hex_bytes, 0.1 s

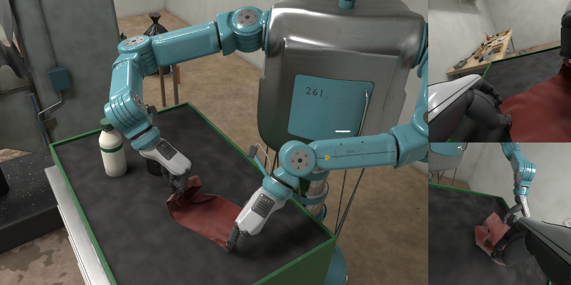R -84 629 644, 0 100 0, 87 0 -49, 0, tips 14 37 125, 17 51 126, 6 45 63. L 47 671 540, -31 94 14, 45 2 89, 19, tips 16 -23 124, 15 -71 126, 7 -44 74. Camera 687, 0 61 80, 100 0 0

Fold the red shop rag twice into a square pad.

800800800800800800FEB8008008008008008008008008007F880E7FE800800800DF4800800800800800800800800800
